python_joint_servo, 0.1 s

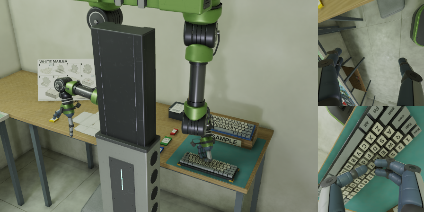R joints -14 -13 84 -18 -103 -30, 301 -195 830, 5 5 -100, 70 71 7, 14, tips 0 -16 129, 12 16 131, -12 15 131. L joints 91 -14 112 -13 -115 -18, 46 524 976, -4 36 -93, -27 -90 -33, 126, tips 0 75 145, 12 -74 147, -12 -74 147. Torso joints 833. Base. Camera -1126 -686 1933, 78 42 -47, 47 -88 0
right.servo_j([-0.243, -0.222, 1.473, -0.319, -1.795, -0.531])
right.gripper.move(0.014)
right.move_thumb(0.000, -0.016, 0.129)
right.move_index(0.012, 0.016, 0.131)
right.move_middle(-0.012, 0.015, 0.131)
left.servo_j([1.595, -0.252, 1.950, -0.234, -2.000, -0.314])
left.gripper.move(0.126)
left.move_thumb(0.000, 0.075, 0.145)
left.move_index(0.012, -0.074, 0.147)
left.move_middle(-0.012, -0.074, 0.147)
torso.move(0.833)
base.move(0.000, 0.000, 0.000)

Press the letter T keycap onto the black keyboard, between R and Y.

right.gripper.move(0.020)
right.move_thumb(0.000, -0.018, 0.129)
right.move_index(0.012, 0.018, 0.131)
right.move_middle(-0.012, 0.017, 0.131)
